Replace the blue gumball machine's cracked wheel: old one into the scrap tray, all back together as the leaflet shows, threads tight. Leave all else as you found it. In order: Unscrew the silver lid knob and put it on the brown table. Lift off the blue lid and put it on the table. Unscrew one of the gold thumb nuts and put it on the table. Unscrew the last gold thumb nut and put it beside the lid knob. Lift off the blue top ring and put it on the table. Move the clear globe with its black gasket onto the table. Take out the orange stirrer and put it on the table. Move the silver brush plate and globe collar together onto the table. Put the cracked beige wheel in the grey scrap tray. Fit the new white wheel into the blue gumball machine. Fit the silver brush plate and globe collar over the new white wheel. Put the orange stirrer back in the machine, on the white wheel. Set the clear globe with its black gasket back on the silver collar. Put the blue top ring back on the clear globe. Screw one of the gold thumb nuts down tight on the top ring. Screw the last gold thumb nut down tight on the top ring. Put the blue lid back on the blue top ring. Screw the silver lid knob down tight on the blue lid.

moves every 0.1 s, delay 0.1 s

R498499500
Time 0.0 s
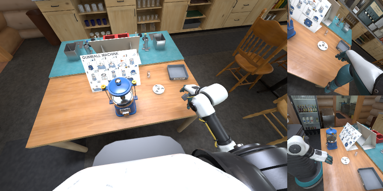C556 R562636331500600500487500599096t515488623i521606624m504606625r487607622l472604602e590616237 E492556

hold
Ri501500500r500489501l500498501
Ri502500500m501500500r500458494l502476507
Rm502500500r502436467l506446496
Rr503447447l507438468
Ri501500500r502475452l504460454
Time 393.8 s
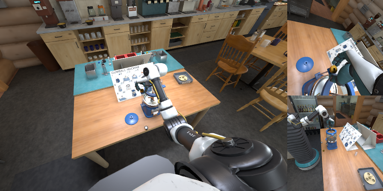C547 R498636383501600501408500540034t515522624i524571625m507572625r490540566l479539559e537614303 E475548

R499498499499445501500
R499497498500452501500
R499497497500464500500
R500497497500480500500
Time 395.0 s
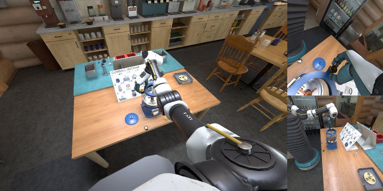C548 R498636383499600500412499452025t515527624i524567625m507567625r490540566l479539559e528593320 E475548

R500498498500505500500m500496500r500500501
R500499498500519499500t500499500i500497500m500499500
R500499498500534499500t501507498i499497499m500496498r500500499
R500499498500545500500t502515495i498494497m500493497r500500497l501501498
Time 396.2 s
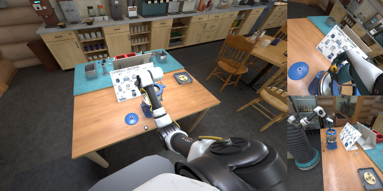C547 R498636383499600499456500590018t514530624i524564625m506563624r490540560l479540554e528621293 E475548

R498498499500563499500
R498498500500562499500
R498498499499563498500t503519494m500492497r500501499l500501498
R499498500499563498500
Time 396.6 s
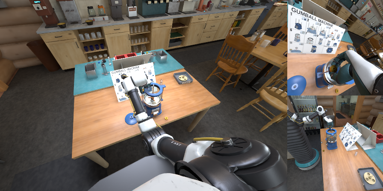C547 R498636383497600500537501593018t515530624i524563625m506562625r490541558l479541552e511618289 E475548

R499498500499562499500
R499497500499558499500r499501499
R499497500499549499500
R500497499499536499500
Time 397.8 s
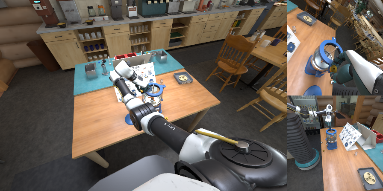C547 R498636383499600501600501505018t514530624i524563625m506562625r490543556l478542551e500597307 E475548

R500498500499481500500t499497500i501503500m501503500
R499498500500461500500t499496500i501505500m500505500
R499498498500446499500t501494500i500507500m500509500r500499502l501498502
R500498497501440499500m500509500r500499506l501498505
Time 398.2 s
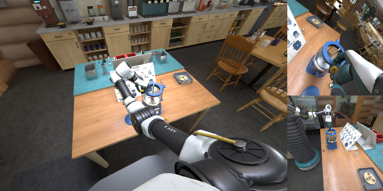C548 R498636384498600500596502528024t513526624i524566625m506565625r490542556l478542551e501603302 E475548

R500497498501439500500t501497500m500505500r500499505l500499504
R501498499501438500500t501499500m500501500l500499503
R500498499501438500500r500501504l500501503
R500499499501438500500m500499500l500500503
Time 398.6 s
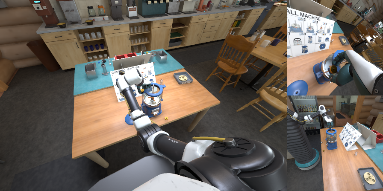C547 R498636384499600499546501589035t514522624i524571625m506573625r490540561l478540555e509617291 E475548

R499498499501438500500
R499498499501438500500r500500502l500500502
R499498498500437500500
R499498498500438501500r500499501l501500501
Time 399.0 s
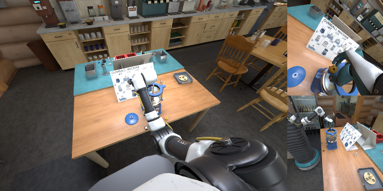C547 R498636384500600500465500594035t515522624i524571625m506572625r490541565l478540558e525621291 E475548

R499497499499438501500r500499501
R500498499499438501500l501499501
R500497499499439501500
R499498499499440501500
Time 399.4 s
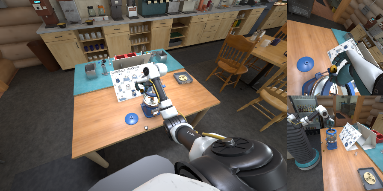C547 R498636383501600500407501538035t515522624i524571625m506572625r490540566l479540559e537614304 E475548

R499497499499446501500
R499496498500453501500
R500496498500465500500
R500497497500481500500
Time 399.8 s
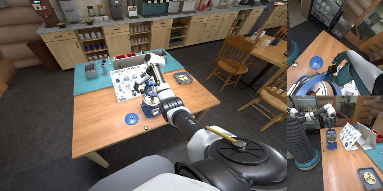C548 R498636383500600500406499466035t515522624i524571625m506572625r490540566l479539560e531598318 E475548

hold
R501498498
hold
hold
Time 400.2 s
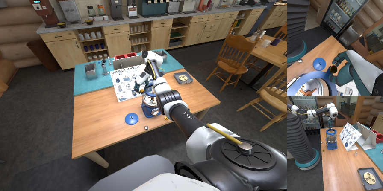C548 R498636383499600500413499450035t515522624i524571625m506572625r490540566l479539560e528592321 E475548

Rt500504500i500497500m500496500
R499498498500502500500t500511500i500489500m500489500
Rt500511500m500489500
R500498498501502500500t500504500i499499500m500499500r500500499l500500499
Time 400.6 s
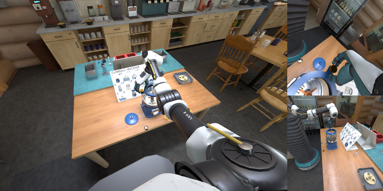C548 R498636383499600500413499451028t515525624i524568625m506568625r490540566l479539560e528592321 E475548

R500498498501502500500t501509497i499498499m500497498r500500497l500500498
R500499498500505500500t502517494i498495497m499494496l500500497
R499498498500518500500t502517494i499492497m499492496r500500497l501500497
R499498498500533500500t502517495i499491498m500490497r500500497
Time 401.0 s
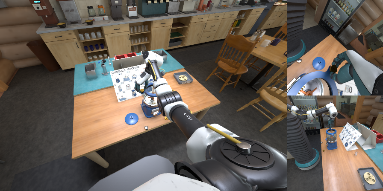C548 R498636383499600500411500455020t515530624i523565625m506565625r490540564l479539558e529594320 E475548

R499498497500546500500m500491497r500500497l501501498
R499498498500554500500r500500497l500500498
R499498498499559500500r500500497l500500498
R499498499500561500500l500500498
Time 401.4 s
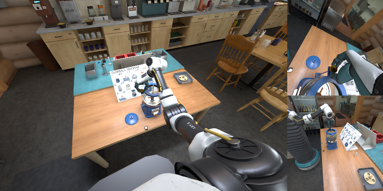C548 R498636383500600500400500508018t515531624i524564625m506564625r490540561l479540555e537608309 E475548

R499499499500562500500r500501497l500501498
R499499499500563500500
R499499500500563500500
R499499500500562499500r500501499l500501499
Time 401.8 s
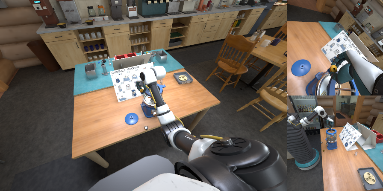C547 R498636383499600499438500579018t515530624i524564625m506564625r490541558l479540553e532620296 E475548

R499499500499562499500
R499499500499562499500
R500499500499563499500r499501499l500501499
R500499499499563498500
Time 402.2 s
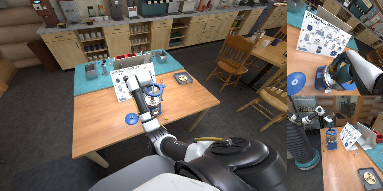C547 R498636384498600500516501599018t515530624i524563625m506563624r490541557l478541552e515620289 E475548

R500499499499563498500
R499499500499563498500
R500499499499559499500
R500499499499549499500
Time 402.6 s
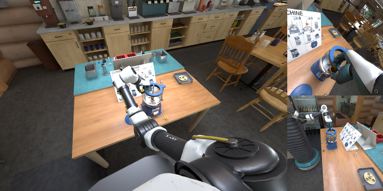C547 R498636384498600501584501554018t514530624i524563625m506563624r490542556l478542551e504609297 E475548

R501499499499535499500
R501498498499519499500
R501498498499507500500t505518494r500501499
hold
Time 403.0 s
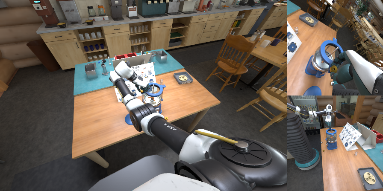C547 R498636384499600501600501506018t513530624i524562625m506563624r490542556l478542551e500598306 E475548

hold
Rt504516495i499495498m500494498
R500499499499495500500t501507498i499498499m500498499
R500499499499478500500t500499500i500501500m500501500
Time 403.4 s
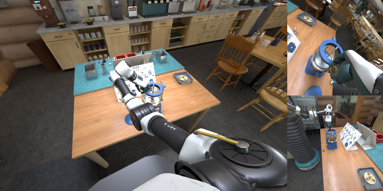C547 R498636384499600501600501505018t514530624i524563625m506563624r490543556l478542551e500597306 E475548

R500499499499458500500t500497500i500503500m500503500
R500499499500444499500t500496500i500505500m500504500
R500499498500439499500t500494500i500507500m500507500r500498504l500499503
R500499497500437499500t500494500m500505500r500499503
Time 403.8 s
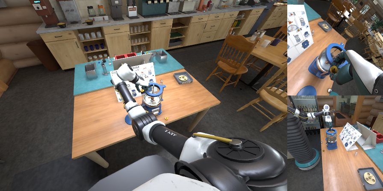C548 R498636384498600500588502548025t514526624i524565625m506566624r490543556l478542551e503608298 E475548

R500498498501437499500t501496501m501503501r500498507l501498506
R500498498501437500500t501499501i500502501r500500504l501499503
R500498499501437500500t501501500
R499499499501437500500r500500502l500500502
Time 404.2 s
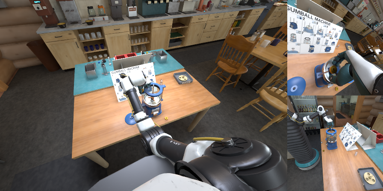C547 R498636384499600500523501597035t514521625i524571625m506571625r490541562l478540556e513619289 E475548

R499499499501437500500r500500502
R499498498500437500500r500500502
R499497498499438500500r500500502l500500501
R499497498499438501500
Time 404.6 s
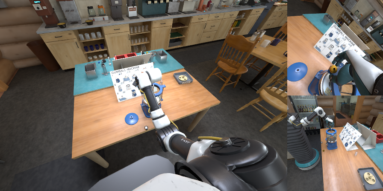C547 R498637383500600500443500582034t515522624i524572626m507571625r490541564l478540558e530620294 E475548

R499498499499437501500
R500498499500439501500r500499501l501499501
R500498499500441501500
R500498498499447501500
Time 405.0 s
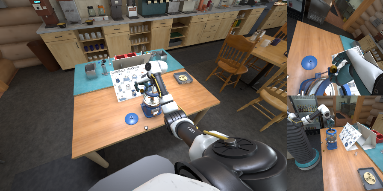C548 R498636383501600501401501514034t515522624i524572626m507571625r490541565l478540559e537610308 E475548

R499496498499454501500
R499496498500468500500
R500497498
R500498498500496500500
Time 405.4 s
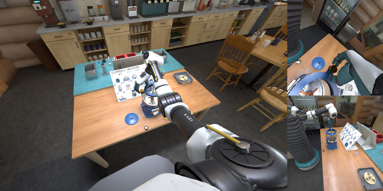C548 R498636383499600500411499454034t515522624i524572626m507571625r490540566l479539559e529594320 E475548

R501498498
hold
hold
Rt500501500i500498500m500498500
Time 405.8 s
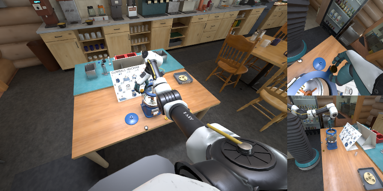C548 R498636383499600500413499451034t515522624i524572626m507571625r490540566l479539559e528592321 E475548

R499498498t500511500i500488500m500489500
R499498498500501500500t500505499i500496499m500497499
R500498498500502500500t500503500i500495500m500496500
R500498498t500503499i499497499m500498499
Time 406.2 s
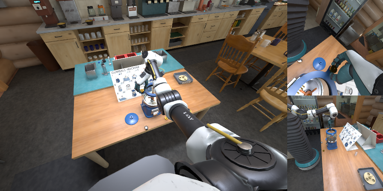C548 R498636383499600500412499452023t515527624i524565625m507565625r490540566l479539559e528593320 E475548

R499498498500502500500t501511498i499492499m499493499r500501498l500500498
R499499498500505500500t502518495i499489497m499490497r500500497
R500499498500519499500t502519494i499489497m499491496l501500497
R500498498500534500500t502520494m500491497r500500497
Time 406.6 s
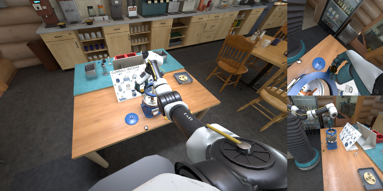C548 R498636383499600500410499456019t515529624i524563625m506562625r490540564l479539558e529594320 E475548

R500498498500545500500i498489497r500500497l501501497
R500498498500553500500t503519494
R499499498500559500500m499491496r500500497l500500498
R499499498500562500500l500500498
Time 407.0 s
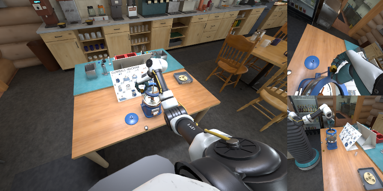C548 R498636383500600499402500518018t514530624i524563626m506563625r490540561l479540555e537608310 E475548

R499499498500562500500
R499499498500561500500i498489496r500501497l500501498
R498499499500560499500
R499499499500561499500
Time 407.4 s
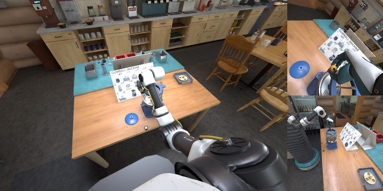C547 R498636383498600499446500584018t514530624i524563626m505562625r490540558l479540552e532620295 E475548

R499499498500562499500
R499499498499562499500r500501499l500501499
R499499499499562499500
R499499499499562499500
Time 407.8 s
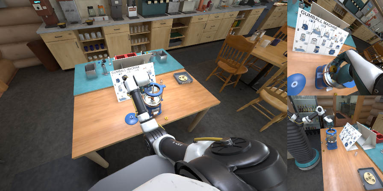C547 R498636383498600500525501597018t514529624i524563625m505562625r490541557l478541551e515620289 E475548

R499499499499563498500r499502499
R499499499499563498500
R499498500499559499500
R500498499499550499500
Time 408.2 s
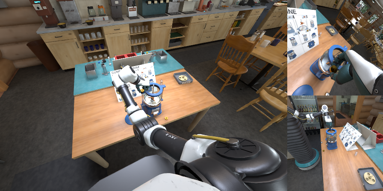C547 R498636384498600501588501547018t514529624i524562625m505561625r490543556l478542551e504610296 E475548

R500498499499537499500
R500498499499520499500
R500498499499508500500t506520494
hold
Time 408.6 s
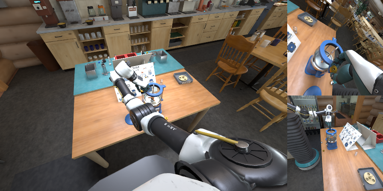C547 R498636384499600501600501506018t513529624i524562625m505562625r490543556l478542551e500598306 E475548

hold
R500498499499499500500t505518494i498491497m500494498
R500498499499495500500t502508498i499496499m500497499
R499499499500477500500t499500500i500501500m500501500
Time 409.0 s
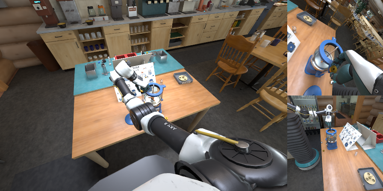C547 R498636384499600500600501505018t514529624i524562625m505561625r490543556l478542551e500597307 E475548

R499499499500458500500t499498500i500503500m500503500
R499499498500444499500t500496500i500504500m500505500
R500498498500439499500t500493500i500508500m500509500r500499502l500499501
R500498498501438499500t501494500m501508500r500498506l501498505
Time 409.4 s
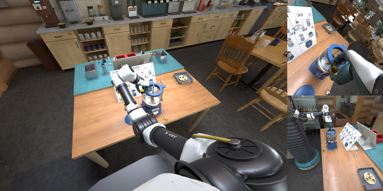C547 R498636383499600499582502558025t514526624i524566625m505565625r490543556l478542551e503608298 E475548

R500498499501438500500t501497500r500499504l500499504
R500498499501437500500t501500500m501501500r501497505l500499503
R500498499501438500500r500498504l500500502
R499498499501439500500
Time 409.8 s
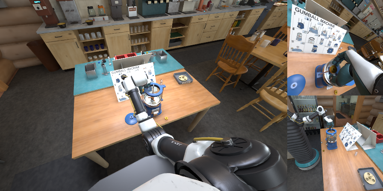C547 R498636384499600499512501599035t515521624i524572625m506572625r490540561l478540555e513619289 E475548

R499498499501440501500r500500502
R499498499500439501500r500500502l500500502
R499499498500439500500
R499498498500438500500r500501501
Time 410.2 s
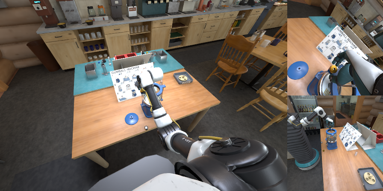C547 R498636384500600500436500577035t515522624i524572625m506571625r490539565l478540557e530620294 E475548

R499499498499438501500r500501501l501500501
R500497499499439501500l501500501
R500497499499441501500
R500497499499447500500
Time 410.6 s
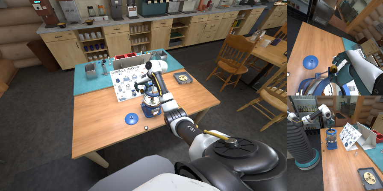C548 R498637383500600501400500506035t515522624i524572625m506571625r490540566l479540559e537610308 E475548

R499497498499454500500l500499501
R500497497500467500500
R500497497500482500500
hold
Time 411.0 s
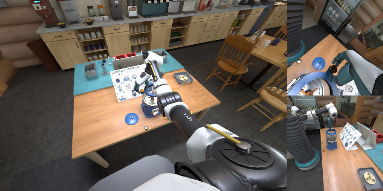C548 R498637383500600500412500453035t515522624i524572625m506571625r490540566l479539560e529594319 E475548

hold
hold
R500498499500501500500t500505500i500494500m500495500
R500498499500502500500t500502500i500498500m500500501
